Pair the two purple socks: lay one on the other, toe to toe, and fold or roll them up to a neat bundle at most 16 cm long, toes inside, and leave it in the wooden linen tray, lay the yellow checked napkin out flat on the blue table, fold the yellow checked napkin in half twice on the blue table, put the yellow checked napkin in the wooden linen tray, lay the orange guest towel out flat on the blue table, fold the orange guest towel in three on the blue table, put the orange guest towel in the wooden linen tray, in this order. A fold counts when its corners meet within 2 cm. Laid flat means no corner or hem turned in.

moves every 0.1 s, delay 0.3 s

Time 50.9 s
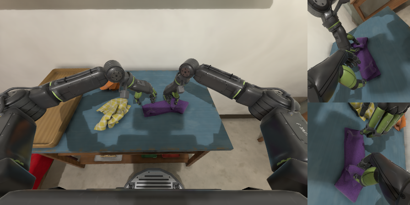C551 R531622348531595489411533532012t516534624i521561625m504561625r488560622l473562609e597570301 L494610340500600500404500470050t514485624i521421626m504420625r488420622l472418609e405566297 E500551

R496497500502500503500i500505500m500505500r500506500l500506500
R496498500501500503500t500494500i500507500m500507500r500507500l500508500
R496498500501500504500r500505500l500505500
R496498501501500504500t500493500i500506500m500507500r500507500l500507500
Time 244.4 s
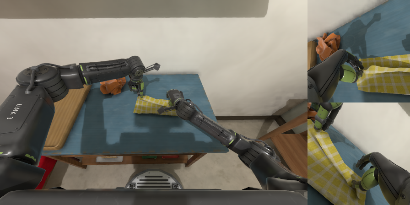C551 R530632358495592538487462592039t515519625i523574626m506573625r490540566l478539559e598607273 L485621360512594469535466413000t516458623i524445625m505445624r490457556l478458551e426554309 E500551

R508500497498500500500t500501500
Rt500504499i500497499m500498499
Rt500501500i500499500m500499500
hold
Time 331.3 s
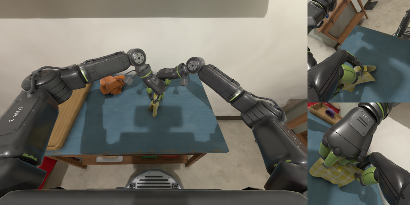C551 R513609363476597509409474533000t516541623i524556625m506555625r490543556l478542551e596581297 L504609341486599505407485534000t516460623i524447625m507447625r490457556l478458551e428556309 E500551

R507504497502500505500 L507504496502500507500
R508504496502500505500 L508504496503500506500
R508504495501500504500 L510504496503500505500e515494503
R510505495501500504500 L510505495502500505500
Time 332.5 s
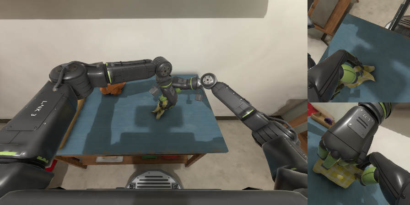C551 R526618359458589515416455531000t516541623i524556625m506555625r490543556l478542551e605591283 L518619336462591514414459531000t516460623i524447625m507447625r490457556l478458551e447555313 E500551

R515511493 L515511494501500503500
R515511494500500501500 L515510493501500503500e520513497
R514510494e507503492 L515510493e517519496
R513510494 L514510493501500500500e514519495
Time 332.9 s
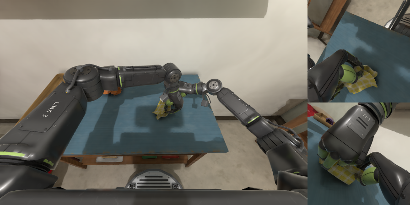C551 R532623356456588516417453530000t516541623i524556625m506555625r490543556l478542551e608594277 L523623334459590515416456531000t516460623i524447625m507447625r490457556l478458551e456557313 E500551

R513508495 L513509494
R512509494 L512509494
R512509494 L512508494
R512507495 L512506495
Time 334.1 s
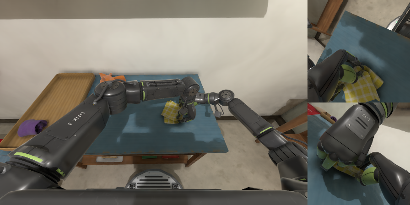C551 R548633351455588516417453530000t516541623i524556625m506555625r490543556l478542551e614595268 L540633328457589516417454530000t516460623i524447625m507447625r490457556l478458551e471567308 E500551

hold
hold
hold
hold
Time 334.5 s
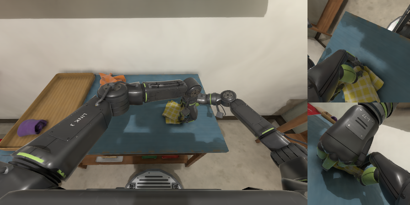C551 R549633350455588516417453530000t516541623i524556625m506555625r490543556l478542551e614595268 L541633328457589516417454530000t516460623i524447625m507447625r490457556l478458551e472568308 E500551

L499498499
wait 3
L498499499t501485495i497508497m499507496r500500501l500500501
Lt500493498i498502499m499502498r500501502
Lt499503501i499496500m499496500r500502505l501501504
Lt499506501i500495500m500494500r500502508l501502505
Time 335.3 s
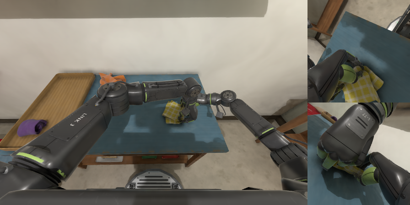C551 R549633350455588516417453530000t516541623i524556625m506555625r490543556l478542551e614595268 L540633328457589516417454530000t516460623i524447625m507447625r490457556l478458551e472568308 E500551

Lt500507501i501495500m500494501
Lr500501505
Lt500502500i500499500m500499500r500500502l500500502
hold
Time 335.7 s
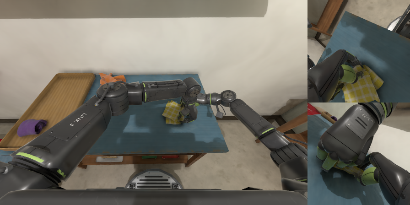C551 R549633350455588516417453530000t516541623i524556625m506555625r490543556l478542551e614595268 L540633328457589516417454530009t515465624i524441625m506441625r490459564l479460556e471568308 E500551

Lt500505500i500496500m500495500r500500501l500500502
L499498499m500495500
Lt500504500i500496500
Ll500501501
L498499500t500505500i500494500m500495500
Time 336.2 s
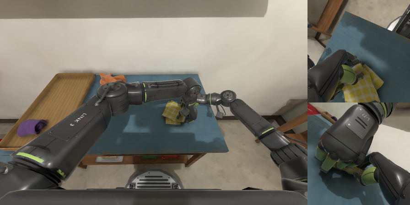C551 R549633350455588516417453530000t516541623i524556625m506555625r490543556l478542551e614595268 L540633328457589516417454530015t515468624i524438625m506438625r490460566l478460558e471568308 E500551

Ll501501501
L498497499t500506500i500494500m500494500
L498494497m500497500
L497490496t500504500i500497500m500497500
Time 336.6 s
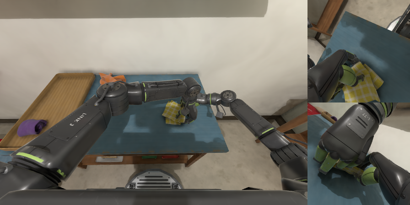C551 R549633350455588516417453530000t516541623i524556625m506555625r490543556l478542551e614595268 L540633328457589516417454530027t515474624i524432625m506432625r490460566l478461560e471568308 E500551

L497487495m500498500
L496485496t500503500i500497500m500497500
L495486497
L494488497500498498500
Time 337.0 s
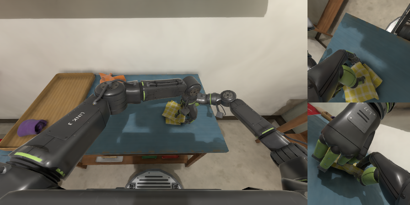C551 R549633350455588516417453530000t516541623i524556625m506555625r490543556l478542551e614595268 L539629327457589516416454530036t515479624i524428625m506428625r490460566l479461560e469566309 E500551

L494490498499494495500
L492491500499491493500
L490491501499490492500
L489492501500490492500
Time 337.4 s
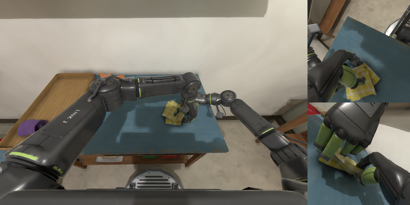C551 R549633350455588516417453530000t516541623i524556625m506555625r490543556l478542551e614595268 L537625326459590514414457527039t515480624i524426625m506426625r490460566l479461560e464565310 E500551

L488492500500490492500
L487493500499490492500
L486493501499490492500
L486493501500490492500
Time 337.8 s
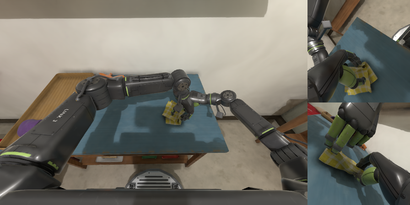C551 R549633350455588516417453530000t516541623i524556625m506555625r490543556l478542551e614595268 L534622327469595508406468514039t515480624i524426625m506426625r490460566l479461560e453566311 E500551

L486494501500490492500
L486494501499490492500
L486494501499490492500e474503495
L487495501500490492500
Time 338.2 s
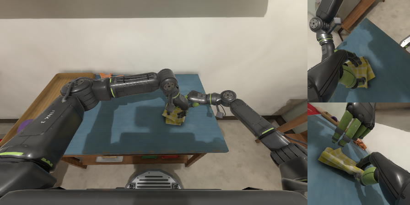C551 R549633350455588516417453530000t516541623i524556625m506555625r490543556l478542551e614595268 L528619327481598503402481497039t515480624i524426625m506426625r490460566l479461560e441568311 E500551

L489496501500490492500
L490496500499490492500
L491496500499490492500
L493497499500493493500
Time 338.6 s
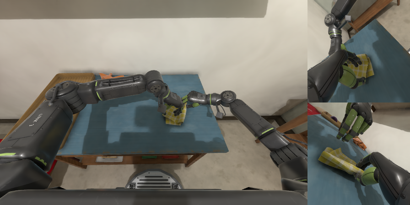C551 R549634350455588516417453530000t516541623i524556625m506555625r490543556l478542551e614595268 L523618328493600501402493482039t515480624i524426625m506426625r490460566l479461560e431570308 E500551

L497498499500497497500
L499499500500499499500
hold
hold
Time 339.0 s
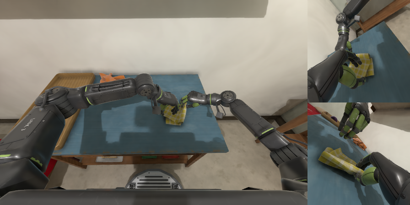C551 R549634350455588516417453530000t516541623i524556625m506555625r490543556l478542551e614595268 L522617328500600500403500474039t515480624i524426625m506426625r490460566l479461560e424573305 E500551

L508499497501505504500i500501500m500501500
L517500495501510508500t500499500
L525500494501511510500t501494500i500503500m500502500r500500499l500500499
L528500493502511510500t501500500i500501500m500500501
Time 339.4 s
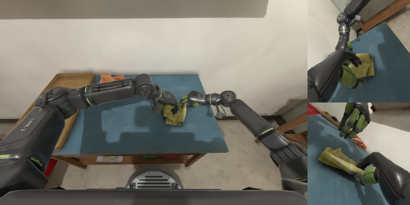C551 R549634350455588516417453530000t516541623i524556625m506555625r490543556l478542551e614595268 L523617328498600500403499476039t515480624i524426625m506426625r490460566l479461560e427572306 E500551

L530499493502512509500t501495499i500503499m500503499
L530500492501512509500t500501500i500501500m500501500
L528501493502511509500t500496500i500502500m500503499
L525502493502511509500t499500501r500500501l500500501
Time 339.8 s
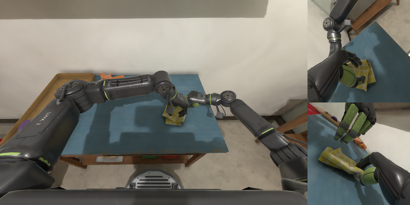C551 R549634350455588516417453530000t516541623i524556625m506555625r490543556l478542551e614595268 L536618325483598504402483496033t516476624i524429625m506428625r490460566l479461559e444568311 E500551

L519501494502511509500t500495499i500502499m500503499r501500500l500499500
L513502496501511509500t500501500i500499500m500499500l500500501
L506504498501510509500t500496499i500501500m500501500r500500499l500500499
L502506499501508509500t500502501m500500501r499500500l500500501
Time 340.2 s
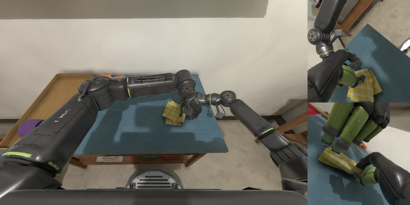C551 R549634350455588516417453530000t516541623i524556625m506555625r490543556l478542551e614595268 L545619323470595510406469511028t515474624i524431625m506431624r490460566l479461559e462565311 E500551

L500508500500507509500t500497500i500501500m500501500l500500499
L500511501500507509500t500502500i500499500m500499500r500500501l500500501
L500512501500507509500t500501500i500501500m500501500
L499511501501506509500t500501500i500499500m500499500
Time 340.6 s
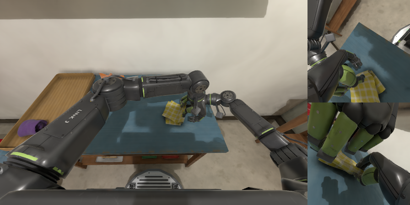C551 R549634350455588516417453530000t516541623i524556625m506555625r490543556l478542551e614595268 L546622323460590514412457522028t515474624i524431625m506431625r490460566l479461560e472563309 E500551

L497510501501504506500t500495499i500501500m500502500r500500499l500500499
L495510501t500500501i500501500r500500499
L493510501t500497500
L493509501t500502500r500500501l501500500
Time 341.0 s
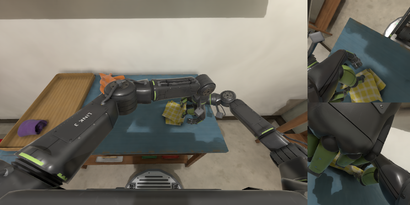C551 R548634350455588516417453530000t516541623i524556625m506555625r490543556l478542551e613595268 L545627325450585518421447529026t515472624i524431625m506431625r490460566l478461560e480564306 E500551

L493508501t500501500
L494506500
hold
hold
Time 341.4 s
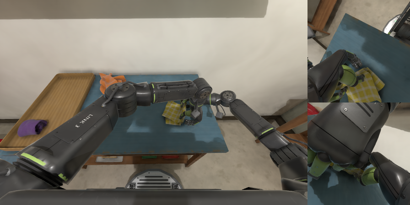C551 R549634350455588516417453530000t516541623i524556625m506555625r490543556l478542551e614595268 L543631325450585518420447529025t515473624i524432625m506432625r490460566l479461559e478567306 E500551

hold
Lt500498499
L499499500t501491498i500503499m500503499r500500498l500500499
Lt500497500i500500501m500501500r500500499l500500501
Lt500492498i500503499m500503499r500500498l500500499
Lt499503501i500502501m500501501r500500501l500500501
